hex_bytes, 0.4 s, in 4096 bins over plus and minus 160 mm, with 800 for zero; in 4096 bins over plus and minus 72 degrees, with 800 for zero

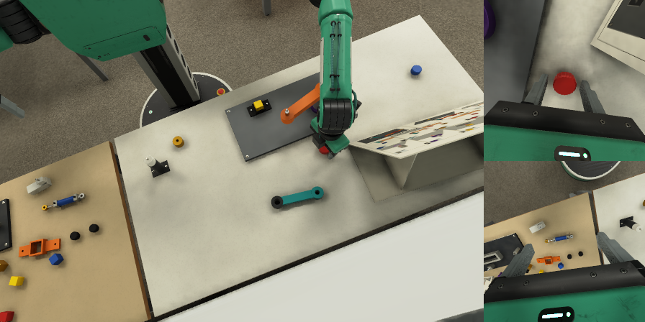R -699 571 350, 0 100 0, 97 0 23, 110. L 131 872 349, 0 100 0, 52 0 -85, 55. Camera 891, -13 93 34, 99 14 0

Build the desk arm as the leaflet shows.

800800800800800800000800803808804800801C28
